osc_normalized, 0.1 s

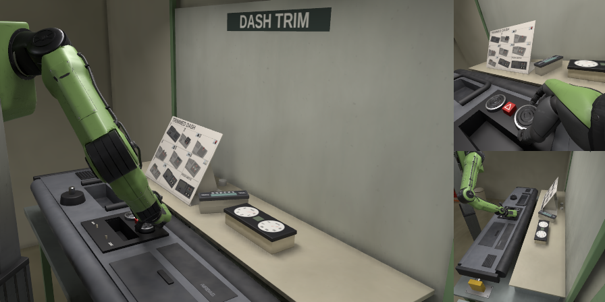R 266 -310 918, 33 56 -76, 87 -50 0, 35, tips 15 13 124, 15 80 125, 7 44 63, -10 43 56. Base. Camera -879 -794 1505, 94 19 -27, 20 -98 1

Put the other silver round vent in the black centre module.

[0.006, 0.002, -0.004, 0.000, 0.000, 0.000, 0.59, 0.000, 0.000, 0.000, 0.000, 0.000, 0.000, 0.000, 0.000, 0.000, 0.000, 0.000, 0.000, 0.000, 0.000, 0.000]
